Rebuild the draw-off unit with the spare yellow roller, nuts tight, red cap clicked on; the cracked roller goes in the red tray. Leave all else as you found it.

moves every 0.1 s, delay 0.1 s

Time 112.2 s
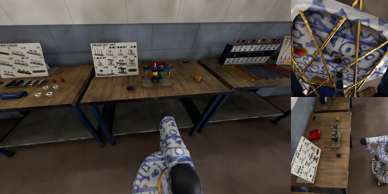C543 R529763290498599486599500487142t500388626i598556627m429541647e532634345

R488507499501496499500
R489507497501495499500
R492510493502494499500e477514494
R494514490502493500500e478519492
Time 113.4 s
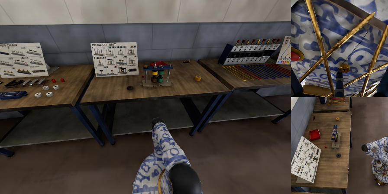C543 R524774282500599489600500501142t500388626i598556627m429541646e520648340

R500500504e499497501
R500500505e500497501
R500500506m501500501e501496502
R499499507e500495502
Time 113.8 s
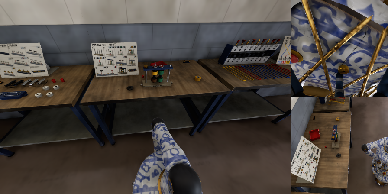C543 R524774284501599489600500501142t500388626i598556627m428541646e520647341

R499500507m502499502e500496502
R500500506m503499502e501497501
R500500504e501498501
Rm505499501e500499500
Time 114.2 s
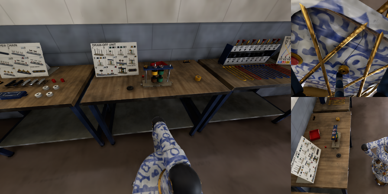C543 R524774287501599489600500501142t500388626i598556627m428541647e520645341

Rm502500499
Rm499502497
Rm497502496
Rm497501498
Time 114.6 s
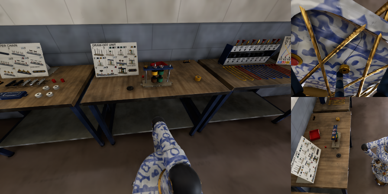C543 R524774287501599489600500501142t500388626i598556627m430541646e520645341

Rm499500500
R502500500m500499502
R504500499
R505500499
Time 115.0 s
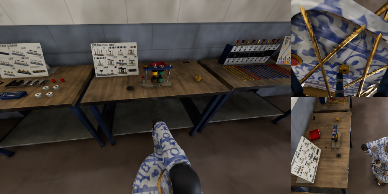C543 R524774287501599489600500501142t500388626i598556627m428542646e521645341

R505499501
R504499503
R501500503
R499500504
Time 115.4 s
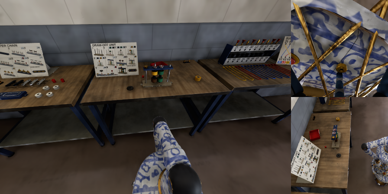C543 R526774287500599489600500501142t500388626i598556627m429541647e522645341

R497500506
R497500507
R497500507
R497500507m501500500
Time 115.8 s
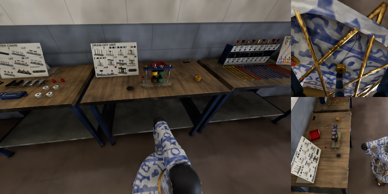C543 R525774290501599489600500501142t500388626i598556627m428541646e522644342

R497500507m502499501
R497499505
R498499503
R500498500
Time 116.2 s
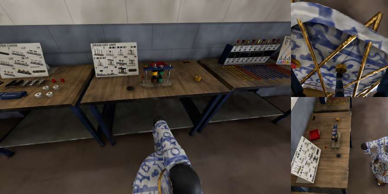C543 R524774292501599489600500501142t500388626i598556627m429541647e521642342

R501496498m501500500
R502492498501502499500
R503488498501504499500m499501500
R504484498501507499500
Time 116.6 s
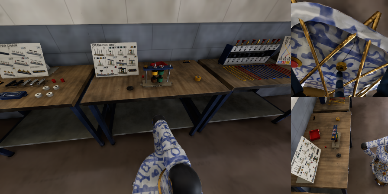C543 R524772292501599490600499499142t500388626i598556627m430540647e522640343

R504482496502511499500m499500500
R505482495502513499500
R506484494502513499500
R505489495501510500500
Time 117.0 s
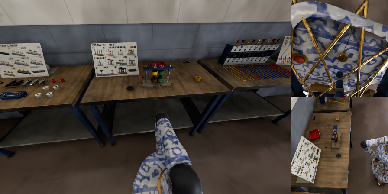C543 R526764290501600492598498483142t500388626i598556627m429541647e529636345

hold
hold
R500500500t500503503i496498504
Rt500536520i468482520m505497499
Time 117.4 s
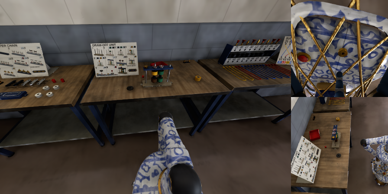C543 R527762289500600493597498477142t500388626i598556627m429541647e531636345

Rt500541520i463479520m510494500
hold
Ri482490504m509495499
Rt500505501i488493501m509495500
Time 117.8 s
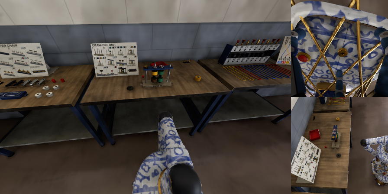C543 R527762289500600493597498477128t500428646i563536646m439535647e531636345

Rt500503500i489494500m509495499
Ri490494500m510494500
Rt500503500i490494500m510494500
Rt500506500i490494500m511494500
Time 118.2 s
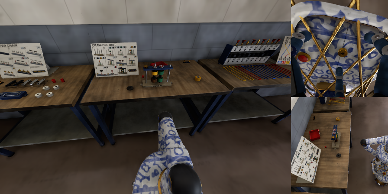C543 R527762289500600493597498477107t500432647i551529647m450529646e531636345

Rt500510500i490494500m511494500
Rt500512500i490494500m510494500
Rt500511500i490494500m510494500
Rt500510500i490494500m510494500
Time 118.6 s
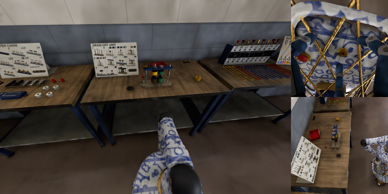C543 R527762289500600493597498477082t500443647i539523647m462522647e531636345

Rt500509500i489494500m511494500
Rt500510500i489494500m510494500
Rt500512500i495498500m505497500
Rt500512500i495497500m504498500
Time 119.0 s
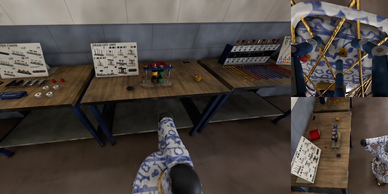C543 R527762289500600493597498477056t500455647i527516647m473515647e531636345

Rt500512500
Rt500503500
Rt500512496i483490493m517490493
Rt500503500i499500500m501500500
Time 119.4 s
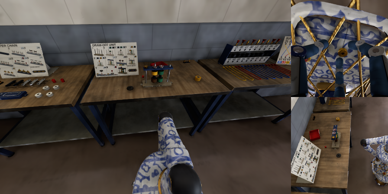C543 R527762289500600493597498477044t500466647i524514647m476514647e531636345

Rt500508498i492496497m508496497
Rt500500502i508505503m492505503
hold
Rt500499501
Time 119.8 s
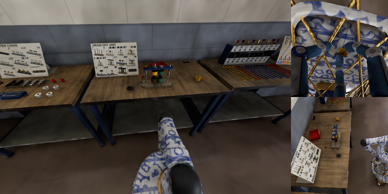C543 R527762289500600493597498477032t500473646i519511645m481511645e531636345

hold
hold
R500500499m499500500
R502500497501502500500
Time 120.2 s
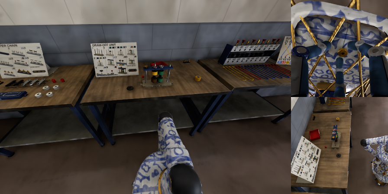C543 R527762289500600493597498477039t500472646i524514647m476514647e531636345

R503500494501504500500
R505501490502506499500
R507502487503508499500
R508502486503508500500e515516495
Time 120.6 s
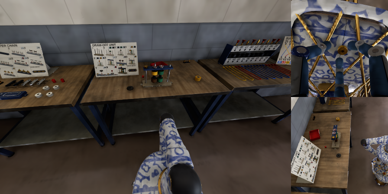C543 R529763286501600496595498468040t500472646i524514647m476514647e536640344

R507503487503508500500
R506505489502507500500
R504506491502505500500
R503506494501504500500
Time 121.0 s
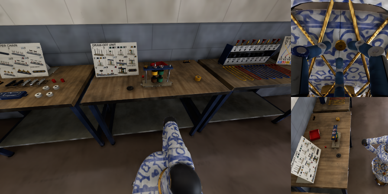C543 R532765281500600499591500459040t500472646i524514647m476514647e541647341

R502506496501503500500
R501504497
hold
hold
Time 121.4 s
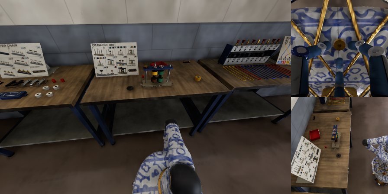C543 R532766280500600500590500457040t500472646i524514647m476514647e543649340

hold
R500502501
R499505502
R499507501
R499508500
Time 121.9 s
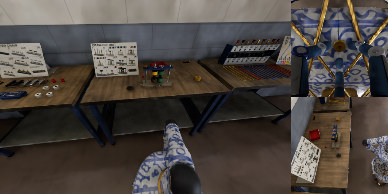C543 R532768280500600500590500457040t500472646i524514647m476514647e542650339

R500508500
R500508501
R500506500
R500504500
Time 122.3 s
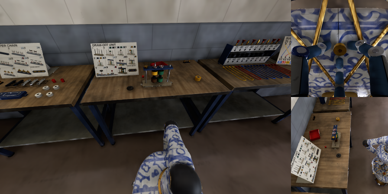C543 R532771280500600500590500457040t500472646i524514647m476514647e542653338

R500502500
R500501500
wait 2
Rt500502500i498498500m502499500
Rt500505500i496497500m504498500
hold
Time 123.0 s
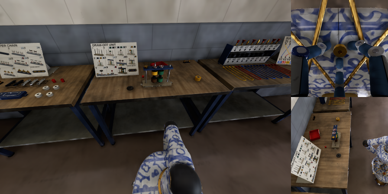C543 R532772280500600500590500457038t500473646i523514647m476514647e542653338

Rt500505500i496498500m504497500
Rt500505500i496498500m504497500
Rt500505500i496498500m504497500
Rt500505500i499500500m501500500
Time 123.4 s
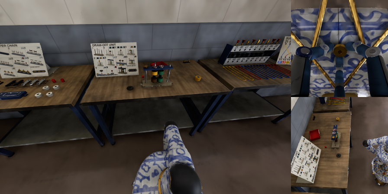C543 R532772280500600500590500457028t500479647i519511647m480511647e542653338

Rt500501500i497498499m503499499
Rt500504498i493496497m508496497
Rt500507496i488493494m512493494
Rt500508496i488493494m513493494
hold
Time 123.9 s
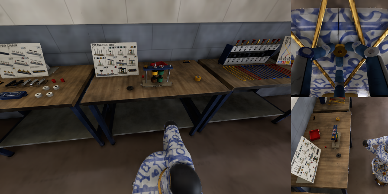C543 R532772280500600500590500457025t500481646i518510646m481510647e542653338

Ri488495495
hold
hold
R500499500
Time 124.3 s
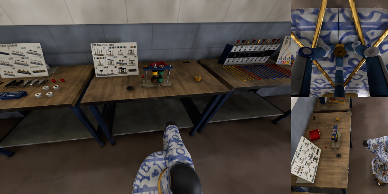C543 R532772280500600500590500457025t500481646i518510646m481510647e542653338

R500497500
R500495500
R500493500
R500491500
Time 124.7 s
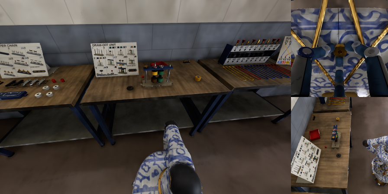C543 R532770280500600500590500457025t500481646i518510646m481510647e543652339

R500489500
R500487500e498492504
R500488500e497492504
R500492500
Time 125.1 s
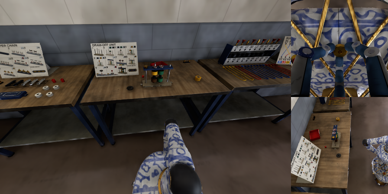C543 R532765280500600500590500457025t500481646i518510646m481510647e542648340

hold
hold
hold
R502498506
R503495514
